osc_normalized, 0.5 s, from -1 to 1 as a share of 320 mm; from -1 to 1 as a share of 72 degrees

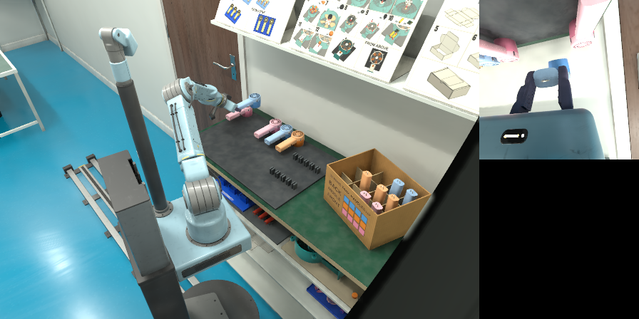R 466 588 136, 73 16 -67, -21 98 0, 35. Base. Camera -178 -881 1085, 32 71 -63, 89 -46 -7

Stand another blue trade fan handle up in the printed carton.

[0.000, 0.001, 0.133, 0.000, 0.000, 0.000, 1.00, 0.000, 0.000, 0.000]
